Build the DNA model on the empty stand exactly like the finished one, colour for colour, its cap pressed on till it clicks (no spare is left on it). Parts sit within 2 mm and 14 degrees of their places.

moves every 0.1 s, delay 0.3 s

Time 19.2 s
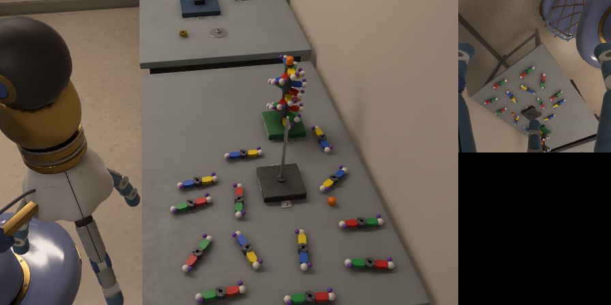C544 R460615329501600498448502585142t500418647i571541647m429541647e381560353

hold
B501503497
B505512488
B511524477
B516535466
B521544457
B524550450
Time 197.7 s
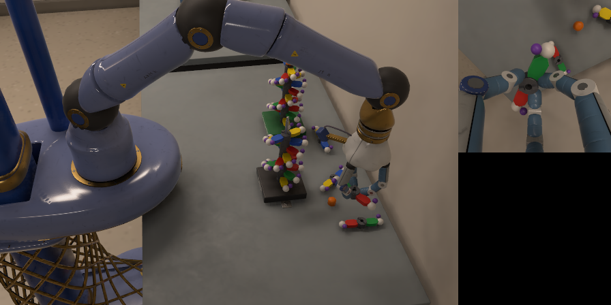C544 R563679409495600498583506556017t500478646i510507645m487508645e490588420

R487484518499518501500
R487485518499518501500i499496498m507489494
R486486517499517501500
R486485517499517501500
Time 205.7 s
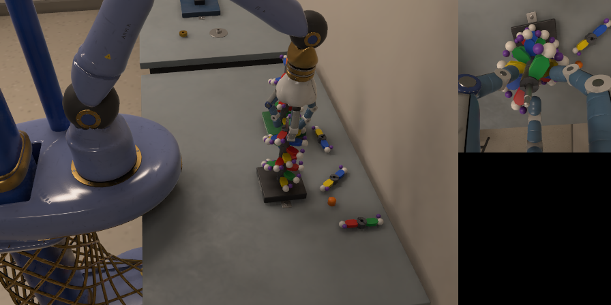C544 R533673453493600503585508447043t500470647i525514646m474515646e468569442

R525494514499503499500
R533497518500504498500
R535499519500504498500t500497500i503502500m498501500
R535508513500506498500t500496500i504503500m496502500
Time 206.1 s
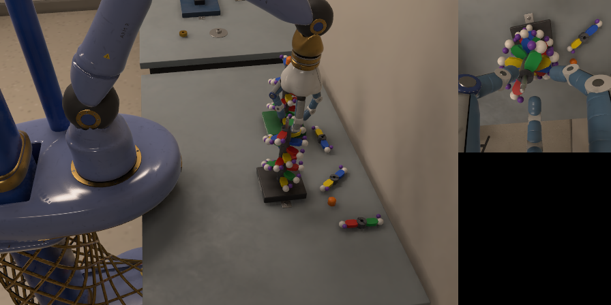C544 R536667454493600503584507447043t500470647i525515646m474515646e468570442

R532519505499507498500i504502500
R526529497500507497500t500498500
R521535493500506497500
R517538490500505498500
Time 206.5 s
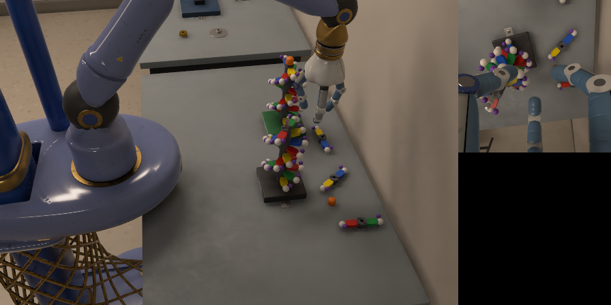C544 R551668461495600502580506441047t500468647i527516646m472516646e479577446

R515539491500504499500
R513540492500504499500
R511540494500504499500e518522496
R510539495500503499500
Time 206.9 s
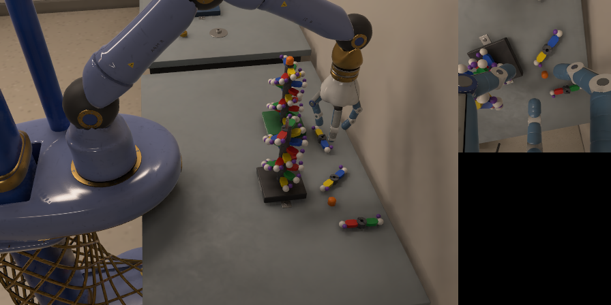C544 R561682459497600502575504434052t500466647i529517647m470517646e489586447

R508537495500502499500
R505533497
R502529498500501499500
R501525499
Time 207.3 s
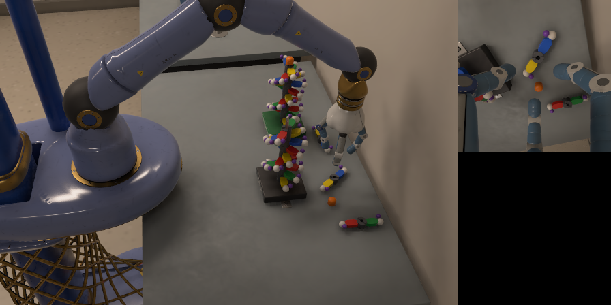C544 R566699457497600502571503430052t500466647i530517647m470517646e498596446

R500523500
R500519501
R500515501
R500511500
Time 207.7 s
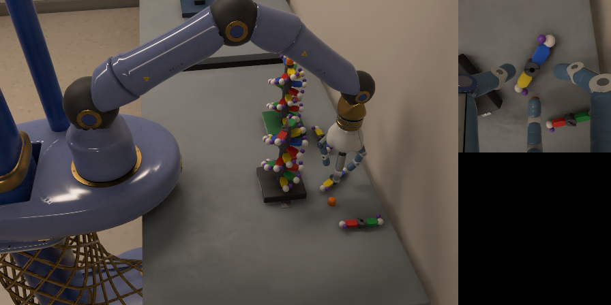C544 R567712456498600502570503429052t500466647i530517647m470517646e502603447

R500508499
R500504499
hold
hold
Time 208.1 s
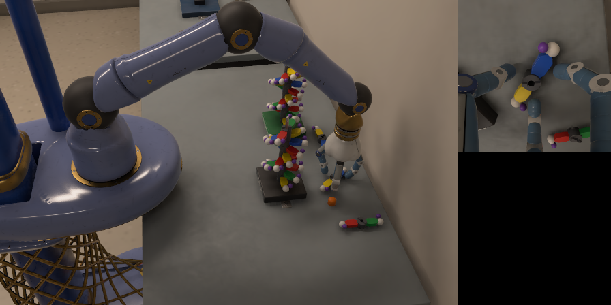C544 R567719456498600502570503429052t500466647i530517647m470517646e504607447

hold
Rt500505500i496498500m504498500
hold
Rt500505500i496498500
Rt500505500i496498500m504498500
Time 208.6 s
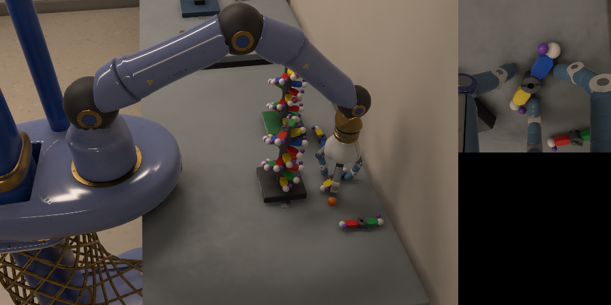C544 R567720456498600502570503429052t500466647i529517647m470517646e505608447

Rt500505500i496498500m504498500
Rt500505500i496498500m504498500
Rt500505500i496498500m504498500
Rt500505500i496497500m504498500
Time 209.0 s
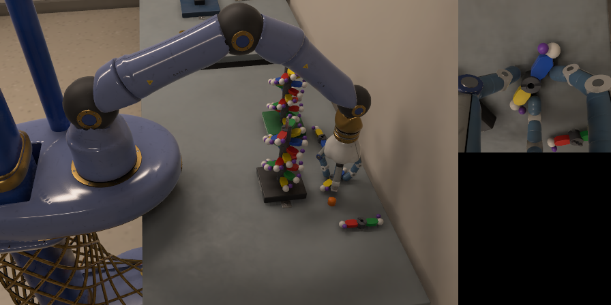C544 R567720456498600502570503429040t500473647i525514647m475515646e505608447

Rt500505500i496497500m504498500
Rt500500499i500499500m504497500
Ri501500500m504497500
Rm504496500
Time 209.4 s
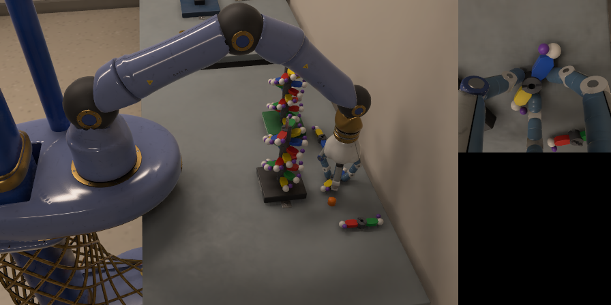C544 R567720456498600502570503429031t500478647i521512647m479513647e505608447

Rm505496500
Ri497498499m502498499
Rt500506498i492495497m507495496
Rt500510496i487492494m511493493
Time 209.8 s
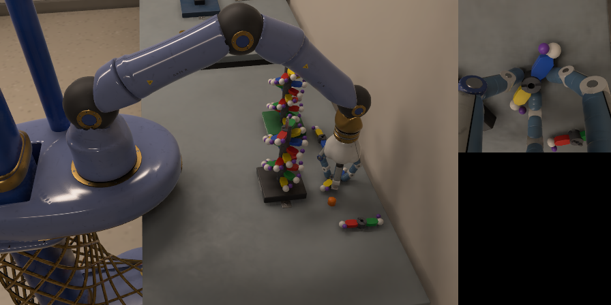C544 R567720456498600502570503429030t500477646i521512647m482511647e505608447

Rt500512495i487492493m511492493
Rt500510496i493494496m507493496
Rt500510496i498497499
R500499500t500511496m505492496
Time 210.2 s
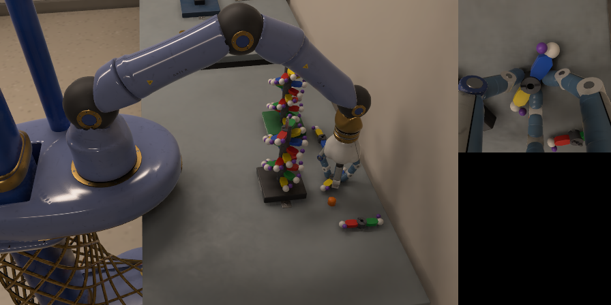C544 R567720456498600502570503429019t500478646i513509644m489510644e505608447

R499497500i497496499m505491496
R499495500
R499493500i496495498m505490496
R499491500t500511495
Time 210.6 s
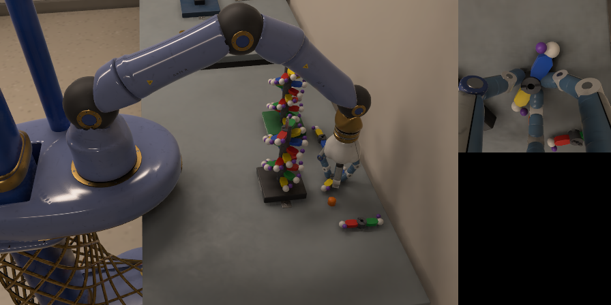C544 R567720456498600502570503429018t500478646i513509644m489509644e504608447

R499491500t500512495m505489495
R499492500
R499493500
R499494500
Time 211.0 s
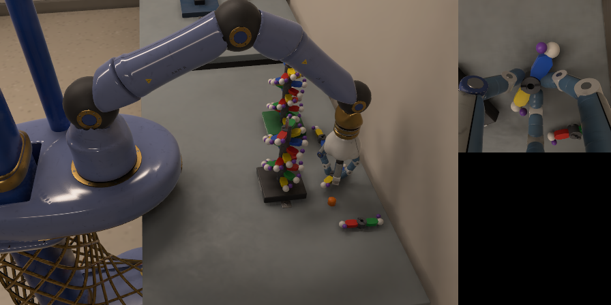C544 R567717456498600502570503429018t500478646i512509644m489509644e503606447

R500497500
hold
Ri498495498m505488495
hold
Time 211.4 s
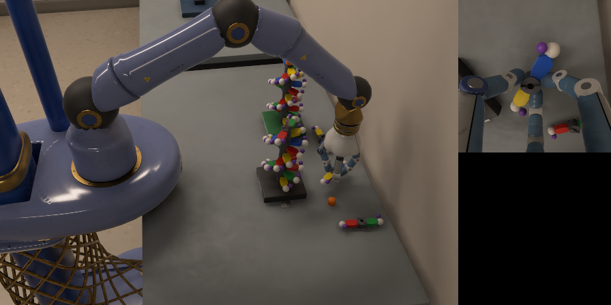C544 R567714456498600502570503429018t500478646i512509644m489509644e502604447

R499497499
R499493499500499500500
R498486499500497500500i499496499
R498480499500496501500
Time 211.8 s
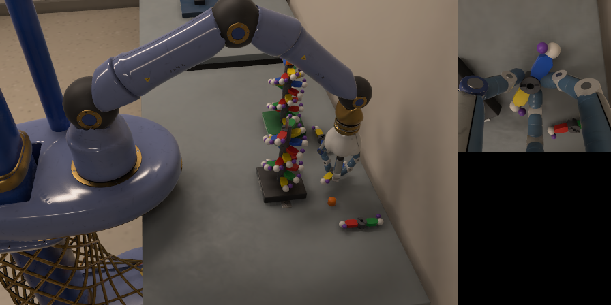C544 R567714456498600502570503429018t500478646i512508644m488508644e502604447

R498475500500494501500
R498470500500491501500
R498465500500489501500i500495499m505488495
R499460500500486502500
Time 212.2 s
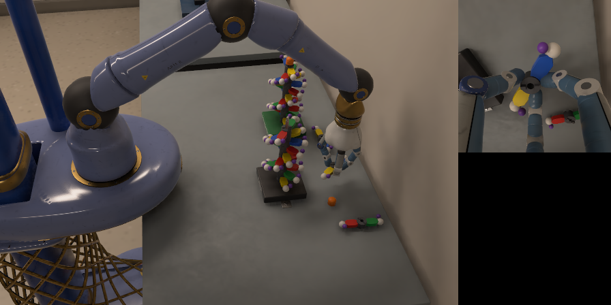C544 R566708455497600502573503432018t500478646i512509644m488508644e501600446

R499458500500484502500
R499457500500483502500
R497459500500482502500
R496460499500481502500
